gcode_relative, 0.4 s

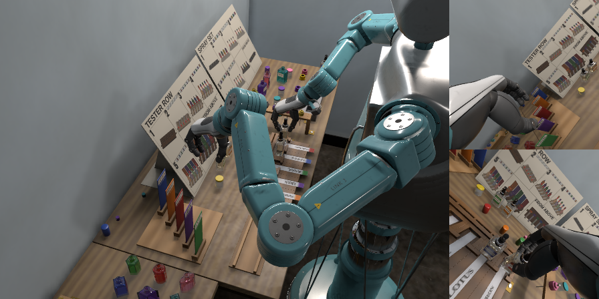R 370 -209 94, -1 -2 -100, 100 4 -2, 20, tips 15 28 124, 24 63 125, 7 63 126. L 464 232 318, 0 0 -100, -99 17 0, 42, tips 15 -18 124, 24 -75 126, 6 -75 125. Base. Camera 148 934 1030, 27 -69 -67, -93 -36 0

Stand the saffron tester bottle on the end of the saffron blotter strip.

T1 G91 G1 X-1.0 Y-0.5 Z-5.7 A0.0 B0.0 C0.0 S5.9
